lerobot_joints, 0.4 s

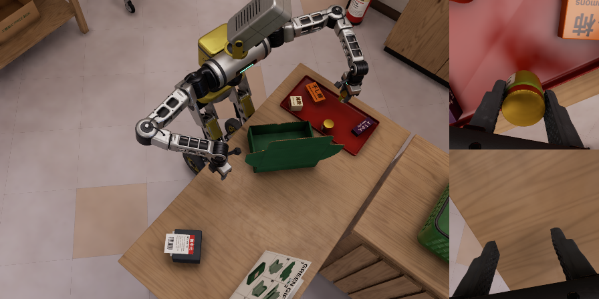R joints 115 81 -121 124 -90 83 -47, 336 -335 872, 0 0 -100, 100 0 0, 60. L joints 108 71 -111 101 -85 86 -91, 423 380 901, 0 0 -100, -87 49 0, 43. Torso joints 347. Base. Camera 817 -807 2448, -31 32 -90, 65 76 5
{"right_j1.pos": 114.6, "right_j2.pos": 80.8, "right_j3.pos": -120.7, "right_j4.pos": 124.3, "right_j5.pos": -90.3, "right_j6.pos": 82.7, "right_j7.pos": -47.4, "right_grip.pos": 55, "left_j1.pos": 108.5, "left_j2.pos": 71.2, "left_j3.pos": -110.9, "left_j4.pos": 100.7, "left_j5.pos": -85.1, "left_j6.pos": 85.5, "left_j7.pos": -90.8, "left_grip.pos": 39, "t1.pos": 346.7, "forward.pos": 0.0, "left.pos": 0.0, "turn_left.pos": 0.0}

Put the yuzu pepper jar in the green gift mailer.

{"right_j1.pos": 114.6, "right_j2.pos": 81.0, "right_j3.pos": -120.8, "right_j4.pos": 124.3, "right_j5.pos": -90.3, "right_j6.pos": 82.6, "right_j7.pos": -47.5, "right_grip.pos": 55, "left_j1.pos": 109.9, "left_j2.pos": 70.0, "left_j3.pos": -109.5, "left_j4.pos": 102.1, "left_j5.pos": -83.9, "left_j6.pos": 88.0, "left_j7.pos": -88.3, "left_grip.pos": 32, "t1.pos": 346.8, "forward.pos": -0.1, "left.pos": -0.1, "turn_left.pos": 0.0}
